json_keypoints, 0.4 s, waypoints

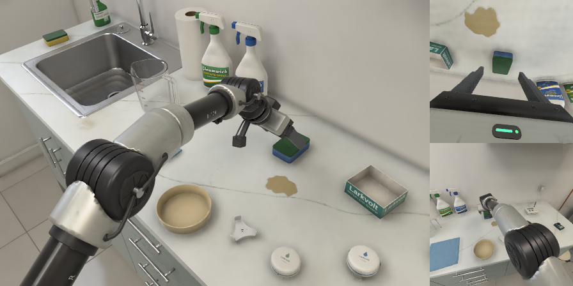R 829 166 85, 59 3 -80, -4 100 0, 101. Camera 203 -322 769, 47 58 -67, 74 -67 -7
{"arm": {"points": [758.2, 162.9, 181.7, 831.9, 105.4, 85.1, 827.1, 226.3, 85.3]}}

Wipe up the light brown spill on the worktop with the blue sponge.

{"arm": {"points": [770.0, 166.8, 162.2, 846.2, 108.9, 68.0, 841.5, 229.4, 67.4]}}
